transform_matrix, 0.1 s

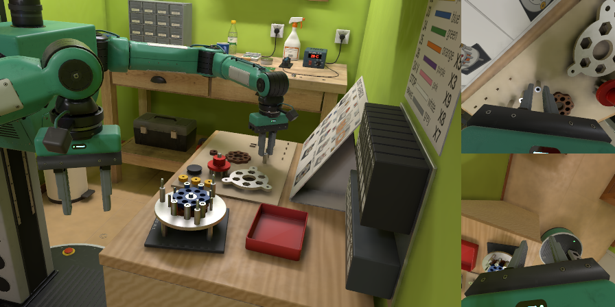R 460 -431 182, 0 0 -100, -88 -48 0, 46. L 672 184 48, 0 0 -100, -78 -62 0, 20. Camera 766 -878 503, -17 90 -41, 98 21 6
right matrix: 0.480 -0.877 0.000 0.460 -0.877 -0.480 0.000 -0.431 0.000 0.000 -1.000 0.182; gripper: 0.046
left matrix: 0.623 -0.783 0.003 0.672 -0.783 -0.623 0.001 0.184 0.001 -0.003 -1.000 0.048; gripper: 0.020

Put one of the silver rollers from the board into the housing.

right matrix: 0.480 -0.877 0.000 0.460 -0.877 -0.480 0.001 -0.431 0.000 -0.001 -1.000 0.182
left gripper: 0.016
